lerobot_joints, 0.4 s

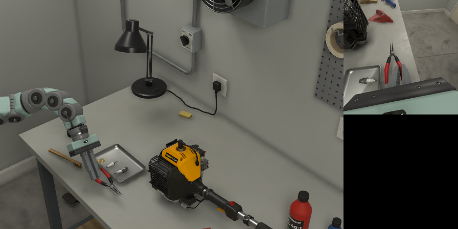R joints -56 2 -14 28 -65 -30 -143, 485 292 64, 64 -14 -76, -4 -99 15, 9. Torso joints 530. Base. Camera 1712 -519 1379, -58 57 -58, 70 71 -1
{"j1.pos": -55.8, "j2.pos": 1.7, "j3.pos": -14.3, "j4.pos": 27.8, "j5.pos": -64.6, "j6.pos": -29.6, "j7.pos": -142.8, "grip.pos": 8, "t1.pos": 530.0, "forward.pos": 0.0, "left.pos": 0.0, "turn_left.pos": 0.0}

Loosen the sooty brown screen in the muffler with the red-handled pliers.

{"j1.pos": -56.5, "j2.pos": 4.7, "j3.pos": -15.0, "j4.pos": 26.1, "j5.pos": -66.4, "j6.pos": -31.4, "j7.pos": -139.4, "grip.pos": 0, "t1.pos": 531.0, "forward.pos": 0.1, "left.pos": 0.0, "turn_left.pos": 0.0}
